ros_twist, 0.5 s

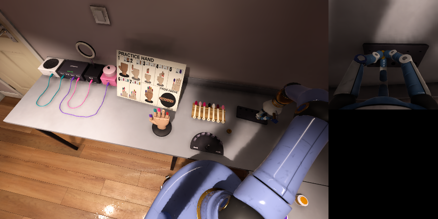R 659 -72 48, 0 0 -100, 23 97 0, 5, tips 0 -9 147, 9 5 147, -10 6 146. Base. Head 33 59. Camera -3 188 825, 43 28 -86, 54 -84 0

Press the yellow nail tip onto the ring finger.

twist: {linear: {x: 0.000, y: 0.000, z: 0.000}, angular: {x: 0.00, y: 0.00, z: 0.00}}
gripper: {position: 0.000}
thumb: {thumb_x: 0.000, thumb_y: 0.009, thumb_z: -0.006}
index: {index_x: -0.012, index_y: -0.007, index_z: -0.010}
middle: {middle_x: 0.010, middle_y: -0.007, middle_z: -0.008}
cmd_vel: {linear: {x: 0.000, y: 0.000}, angular: {z: 0.000}}
head: {pan: 0.00, tilt: 0.00}
